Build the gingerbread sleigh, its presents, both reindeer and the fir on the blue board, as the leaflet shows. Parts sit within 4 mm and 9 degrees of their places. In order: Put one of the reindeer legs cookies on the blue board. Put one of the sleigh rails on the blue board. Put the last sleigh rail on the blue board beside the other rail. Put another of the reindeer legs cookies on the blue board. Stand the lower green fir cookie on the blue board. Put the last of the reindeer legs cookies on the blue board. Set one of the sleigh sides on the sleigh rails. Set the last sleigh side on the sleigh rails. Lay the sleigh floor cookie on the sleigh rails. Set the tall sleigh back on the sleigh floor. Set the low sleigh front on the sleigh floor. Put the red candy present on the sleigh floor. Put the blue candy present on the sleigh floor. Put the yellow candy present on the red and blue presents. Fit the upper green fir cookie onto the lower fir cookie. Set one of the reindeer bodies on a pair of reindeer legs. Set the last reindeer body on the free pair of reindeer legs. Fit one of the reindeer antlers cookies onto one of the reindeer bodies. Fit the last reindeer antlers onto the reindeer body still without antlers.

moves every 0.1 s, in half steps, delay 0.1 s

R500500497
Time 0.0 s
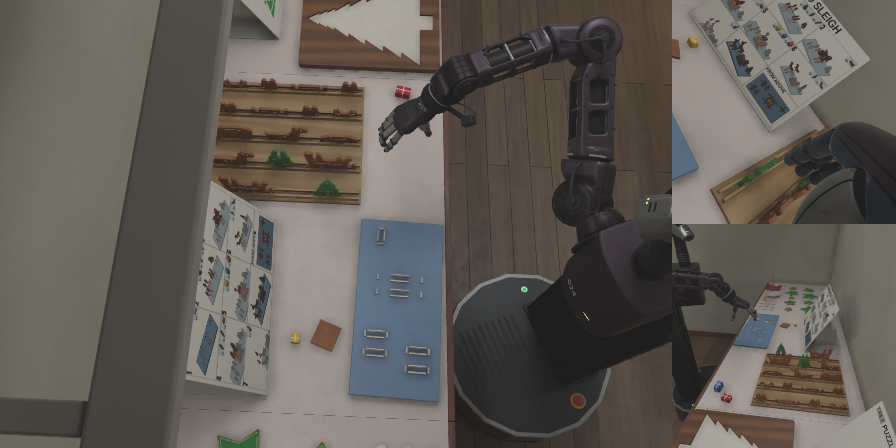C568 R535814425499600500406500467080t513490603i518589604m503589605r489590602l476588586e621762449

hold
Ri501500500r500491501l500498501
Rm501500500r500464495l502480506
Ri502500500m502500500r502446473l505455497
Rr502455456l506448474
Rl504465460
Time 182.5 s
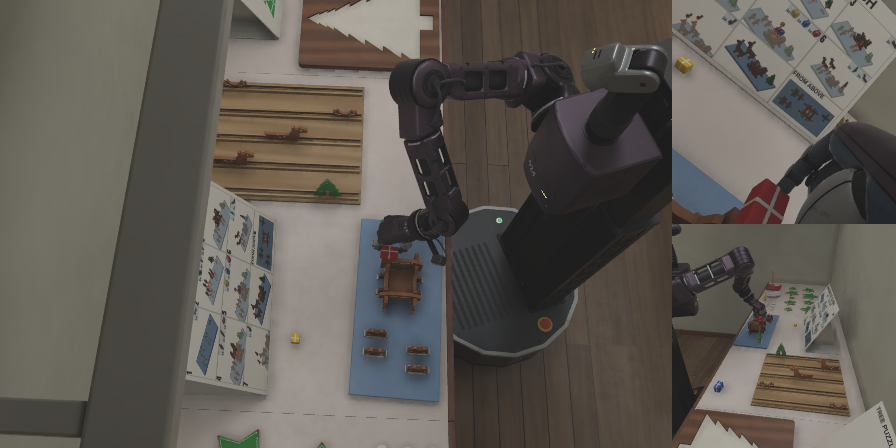C568 R526839369498600498401498511021t513516604i513562605m505538553r492536547l482535543e534752418

R528540447499498502500e493570459
R514538475499498502500t501515497i502486497e492554482
R505520491
R503506497
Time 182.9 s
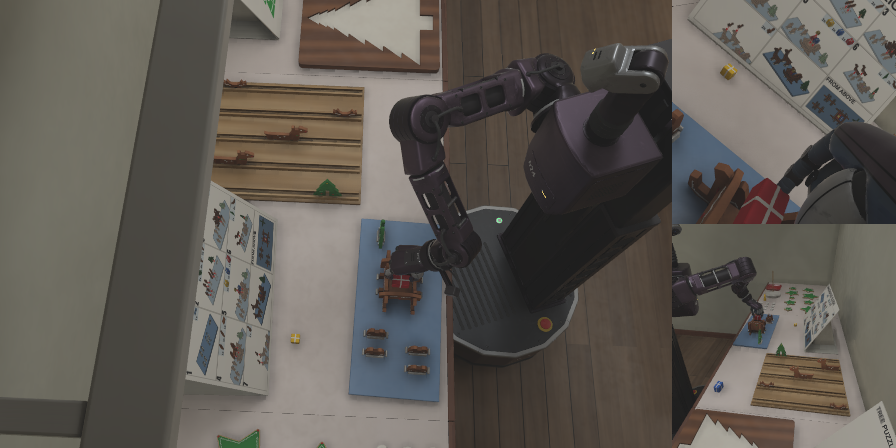C568 R531845357498600498401499510020t513517604i513562605m505538553r492536547l482535543e534764408

R503500500t501513497
Ri502487497
Rt501513498
hold
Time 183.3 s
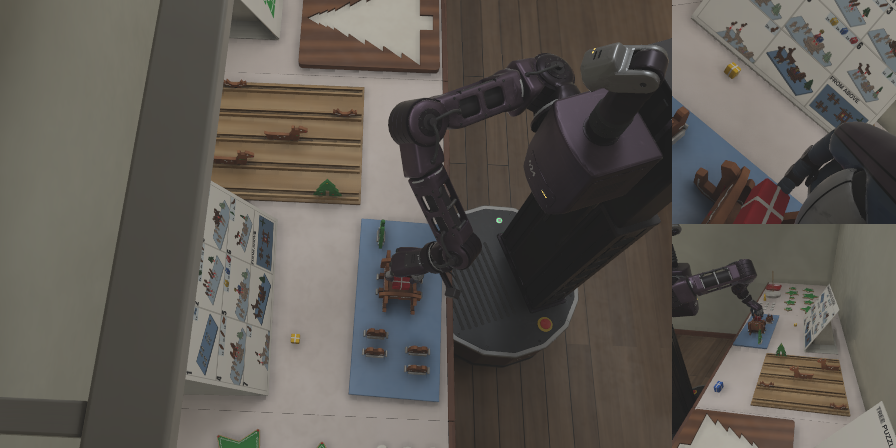C568 R531846356498600498400498510021t513516604i513562605m505538553r492536547l482535543e533765408

R503500503t501515497i501485497
Rt501517497
Rt501516497i501486497
R503498500t501514497i501487497
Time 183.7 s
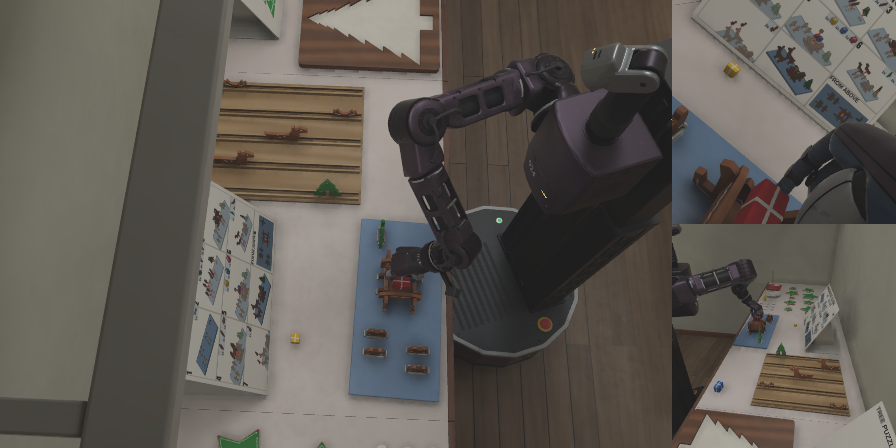C568 R531846357498600498400498510021t513516605i513562605m505538553r492536547l482535543e533765408

Rt501511498i501489498
R503500500t501509498i501491498
R503508500t500508499i501492499
R506516500500498500500t500507499i501493499m500499501
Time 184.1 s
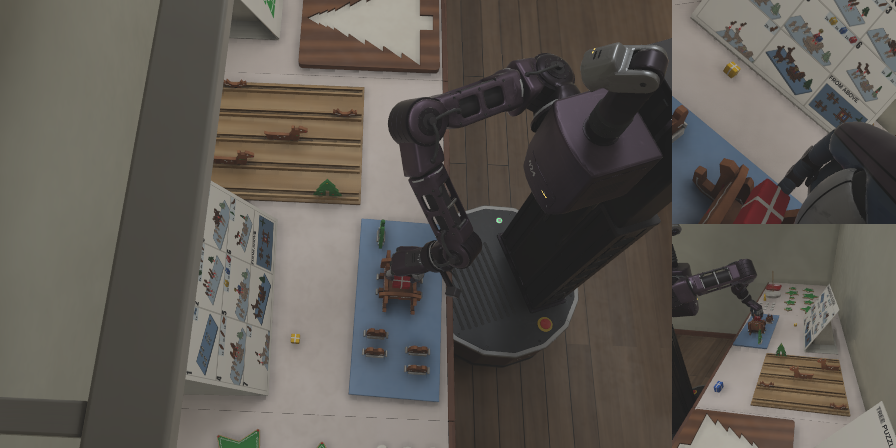C568 R531846357498600498400498510021t513516605i512562605m505538553r492536547l482535543e533765408

R504522498t500510498i501490498l500500501
R503524500t501512498i502489498
R503526500i502488498m500500499l501500500
R503522500t501513498
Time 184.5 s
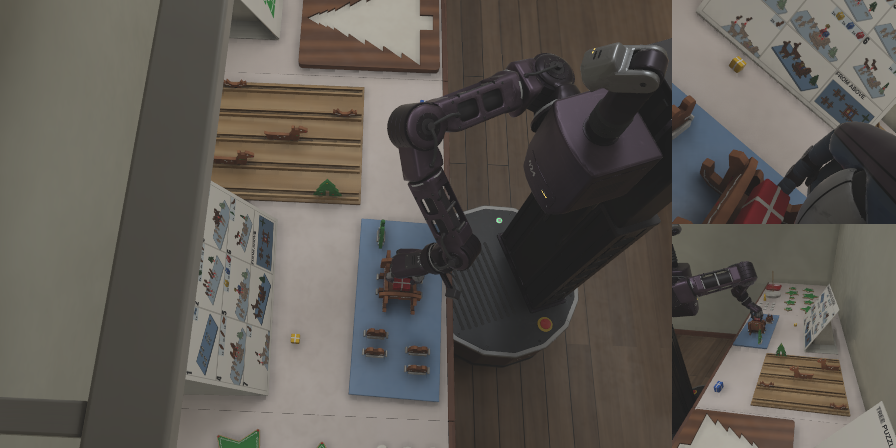C568 R532850357498600498400499509021t513516605i512562605m505537554r492536547l481535544e533768407

R501520498i501487497l500500499
R501516498
R501510498t500512498i501488498
Rt500511498i501489498
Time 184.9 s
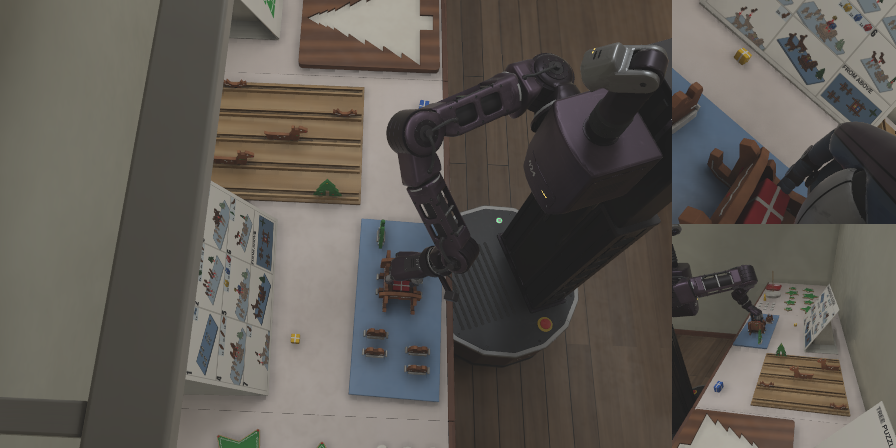C568 R532855357498600498400499509020t513516605i512562605m505537553r492536547l482535543e533772406

Rt500510498i501490498
Rt500509498i501491498
Rt500507499i501493499
Rt500503500i500498500
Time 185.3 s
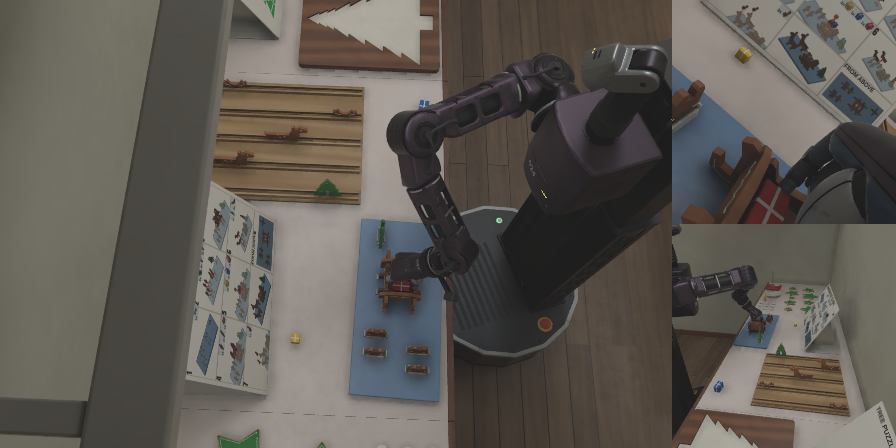C568 R532855357498600498400499509021t513516605i512562605m505537553r492536547l481535543e533772406

Rt500499500i500501500
Rt500497500i500503500
Rt500496500i500504500
hold
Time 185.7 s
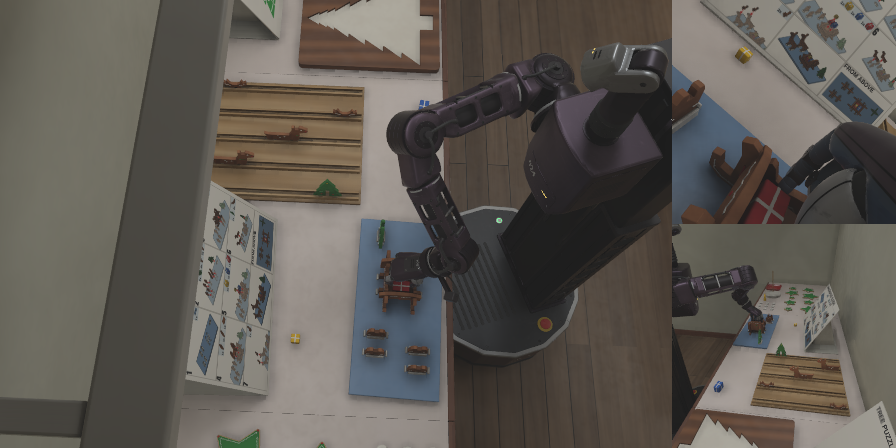C568 R532855357498600498400499509024t513514605i512564605m505537553r492536547l481535543e533772406

Rm500499503r500499502l500500501
Ri501500500m500499506r500499503l500500503
R502498501t500501500m500499506l500499503
R502476501m500500505r500497503l501498505
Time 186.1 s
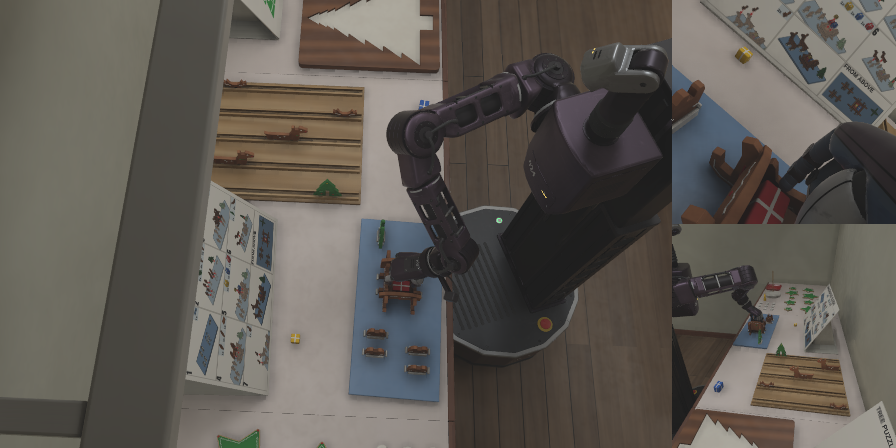C568 R532855357498600498400499509027t513511605i512566605m505536557r492535550l481535545e533772406

R500452503m500500504r500499505
R494436522502492501500l500500502e498440533
R488438548502484501500l500500501e500420548
R477450578503476503500l500500501e494420580
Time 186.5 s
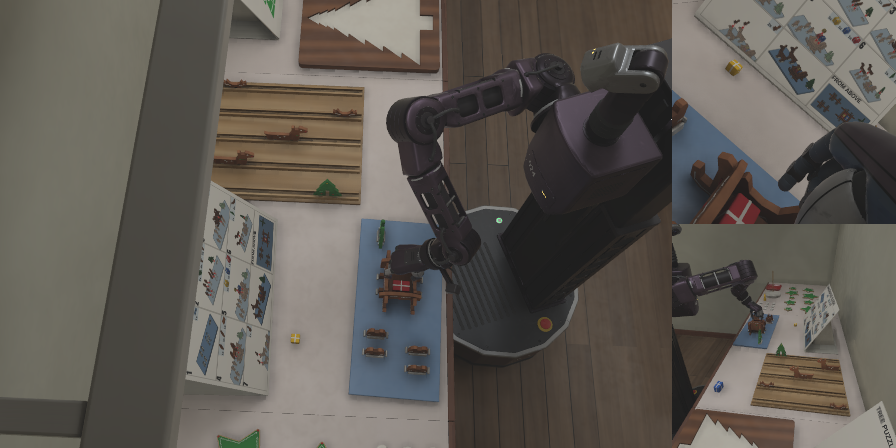C568 R531846359498600498400498505026t513512605i513566605m505536561r492534554l482533548e533766409

R470466601505470504500r500500501l501499502e487444606
R471482613506466502500m500500501l500500501e486464626
R474494615506466502500l500500501e492478631
R481502613506464502500e497498646
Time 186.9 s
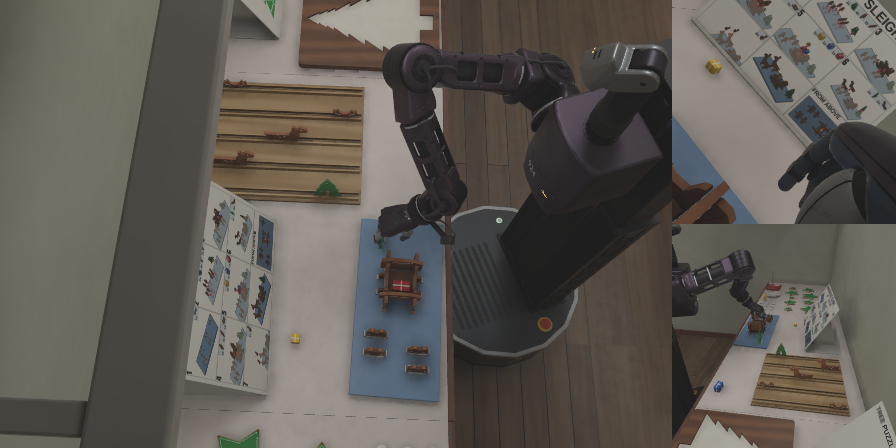C568 R525840380496600500401496483026t513512605i513566605m505536562r492534555l482533550e531753429

R486506613506462502500e505528671
R495510615506462502500e521552688
R502512616506462502500e549564694
R509510614506462502500e581570693
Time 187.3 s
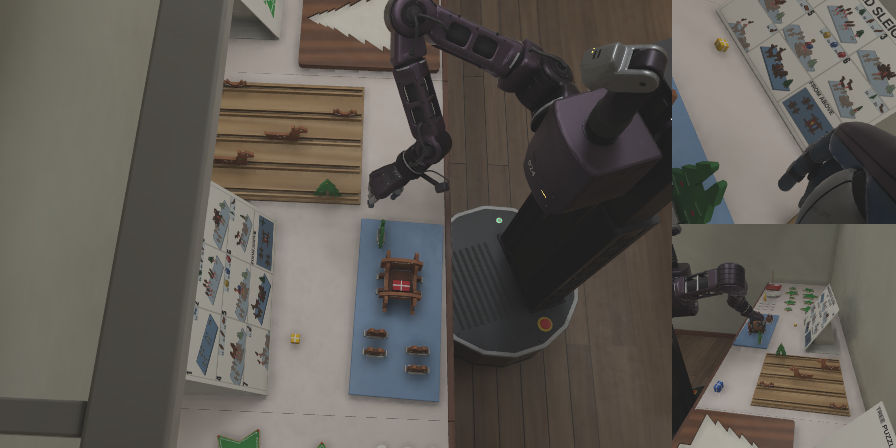C568 R522841404494600502410495457026t513512605i513566605m505536563r492534556l482533550e532757463

R516510612506462502500e614576682
R522512612506462502500e646590667
R529516610505460504500e674606641
R537518607505460504500e690616608
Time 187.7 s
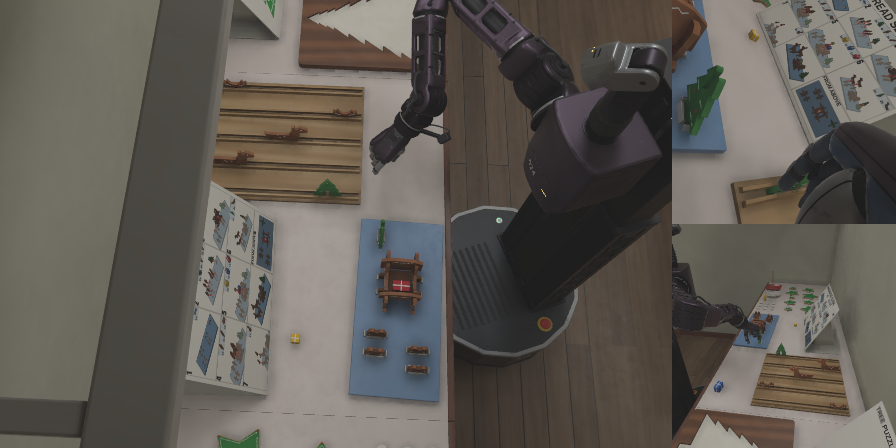C568 R526844428491600504425496434026t513512605i513566605m505536563r492534556l482533550e554773500

R542518603505460504500e689596569
R548522603506462505500e668554535
R551524603507462504500e643510519
R554524600507464504500e621494505
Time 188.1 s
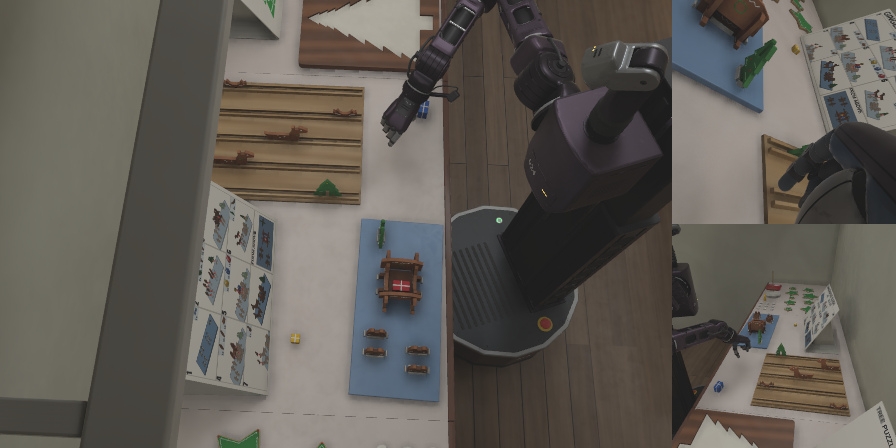C568 R535848450487599503446495416026t513512605i513566605m505536563r492534556l482533550e591792516

R556526597507464504500e605492496
R561528591506464502500e593502488
R565532586507464501500e583506484
R560534571506470500500
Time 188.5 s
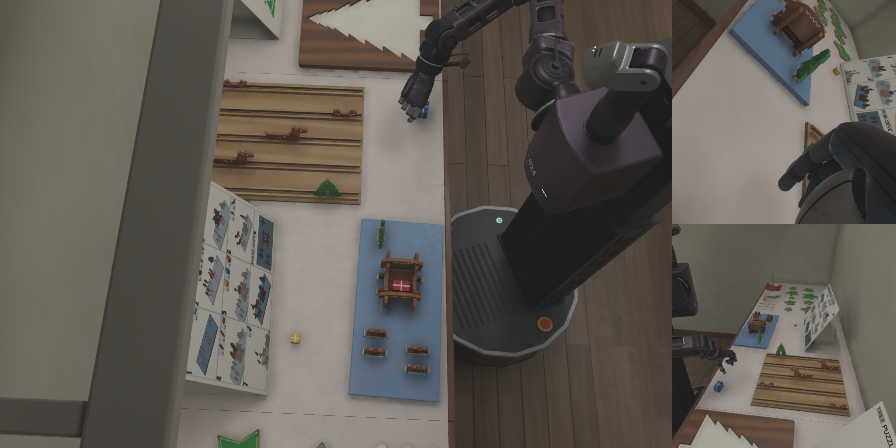C568 R547853470483599503468497405026t513512605i513566605m505536563r492534556l482533550e615791516

R549532553504478501500
R529522528503486500500
R511510509
hold
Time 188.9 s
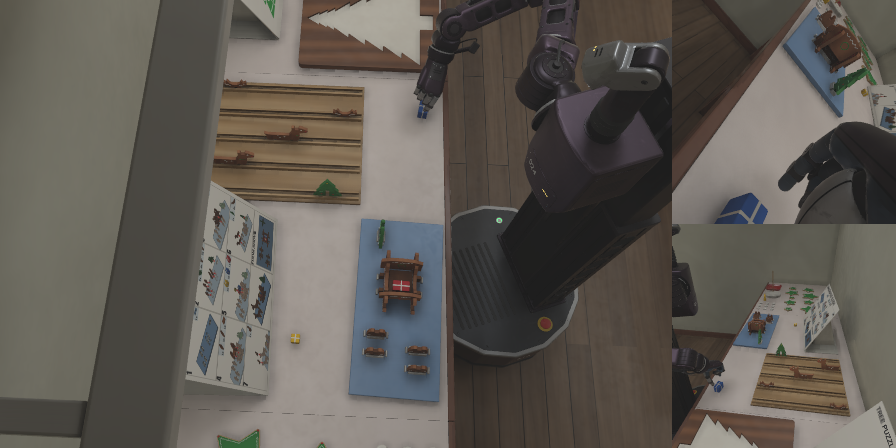C568 R555858479481598502481499402026t513512605i513566605m505536563r492534556l482533550e625792513

hold
hold
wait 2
R498500496
hold
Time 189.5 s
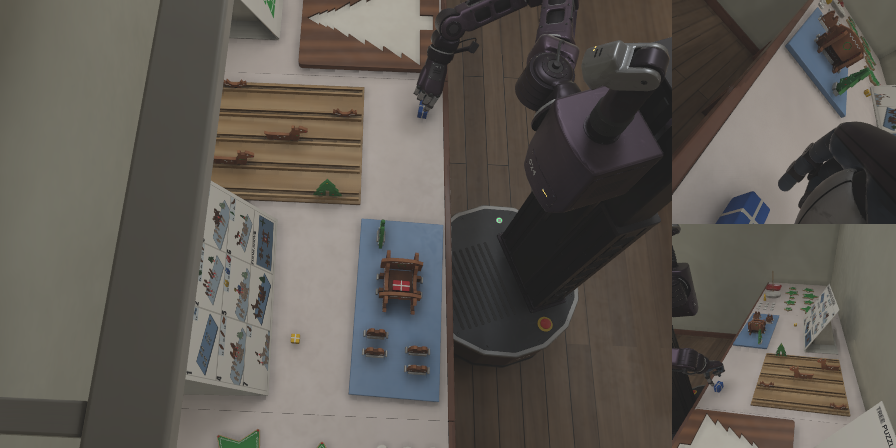C568 R555858479482598503482499402026t513512605i513566605m505536563r492534556l482533550e625792513

hold
hold
R500518497500502500500t500497500i500504500
R500534497500504500500
R501538496t500497500i500503500
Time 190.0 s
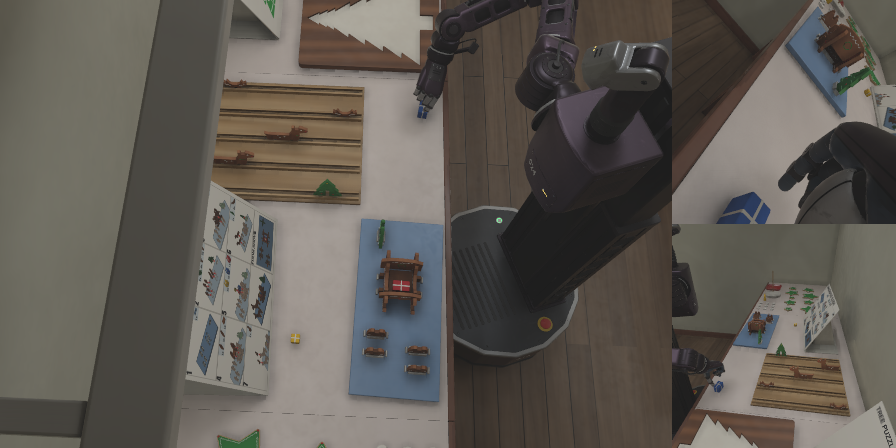C568 R555860479482598503481499402027t513512605i513567605m505536563r492534556l482533550e624792514

R501532496
R500518497
R500506497
hold
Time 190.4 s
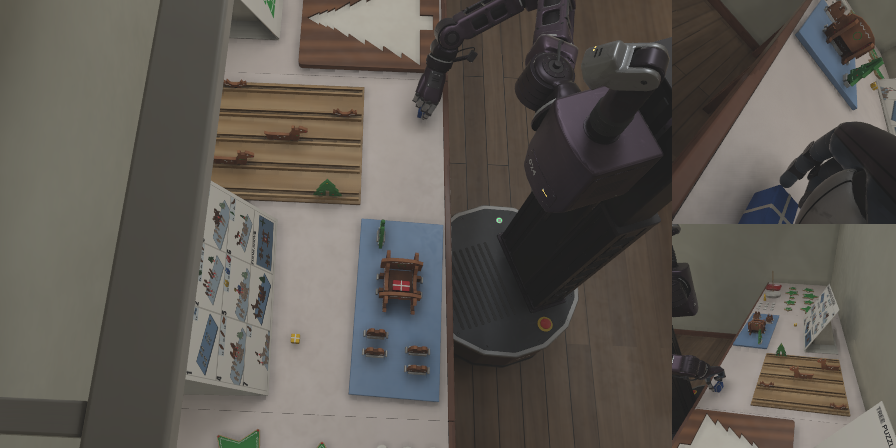C568 R555866479482598503480499402031t513509605i513570605m505536563r492534556l482533550e623794514

hold
Rt500505500i500495500
hold
Rt500505500i500495500
Rt500505500i500495500
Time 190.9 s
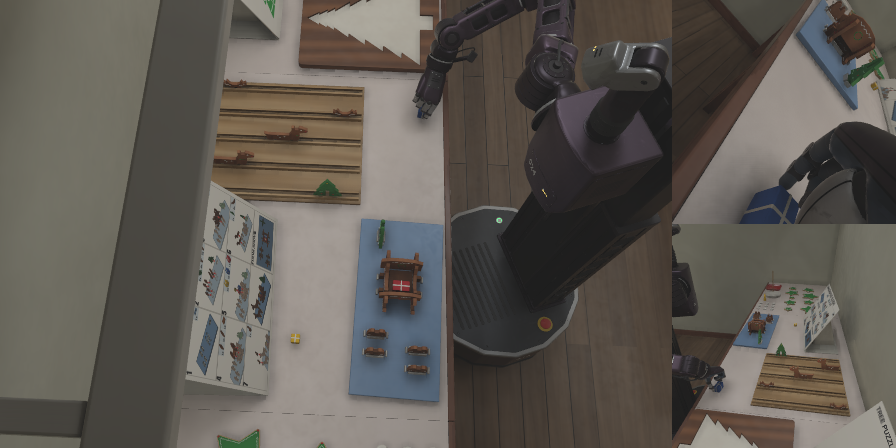C568 R556866479482598503480499402026t513512605i513566605m505536563r492534556l482533550e623794514

Ri500496500
Rt501508499i501491499m500500499r500500499l501500499
Rt501519495i502481495m500500498r500500498l501500498
Rt502528491i503473491m500500497
R498498499t502524493i503476493m500500497r500500497l500500498
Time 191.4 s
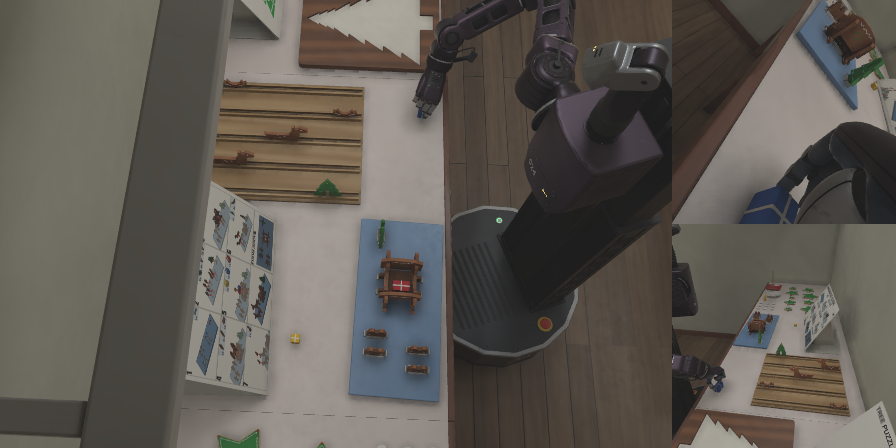C568 R556866479482598503480499402020t513516605i513562605m505536562r492534555l482533550e623794514

R500486497t502522494i504478494m500500497l500500498
R500472497t501518495i503481495m500500497r500500498
R501458498t500515497i501484497r500500498l501500498e515488498
R501452498t500512497i500487497m500500497r500500498e517490496
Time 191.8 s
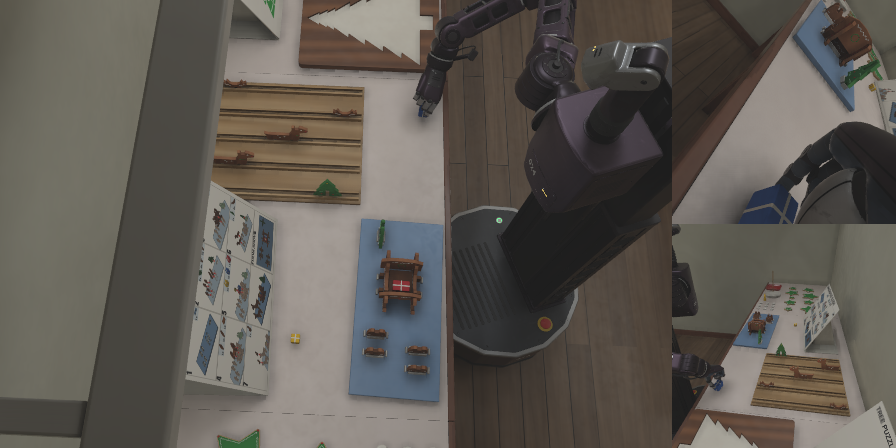C568 R556864479482598503480499402019t513517604i514562605m505536558r492534552l482533547e624793514

R503466497t500510498i501489498r500500498l500500498e514496496
R500486497501500498500t501508499i502491499m500500497r499500498l500500498
Rt501507499i501492499m500501498
Rt501509499r499501499l500501499
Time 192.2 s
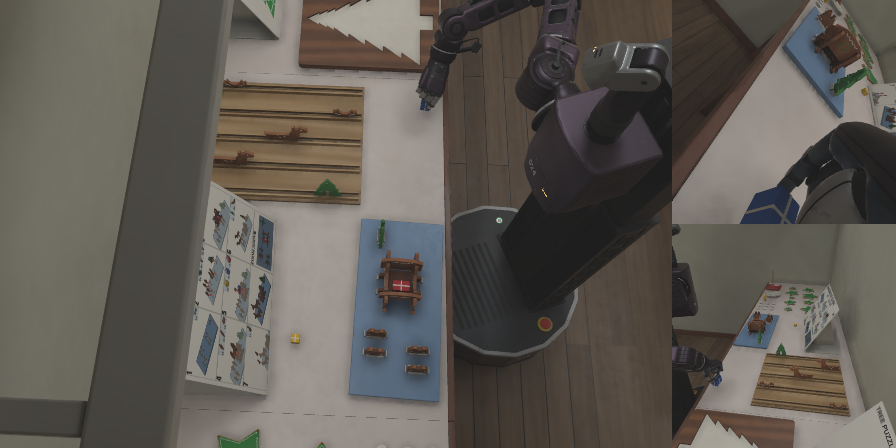C568 R556857479482598503480500402020t512516604i513562605m505536555r492534550l482533545e626792513

R495500493500502500500i501491498r500501499
R474494478500508500500
R449488458500516500500t501508499r500501499
R427484441500524500500t501511498i501490498
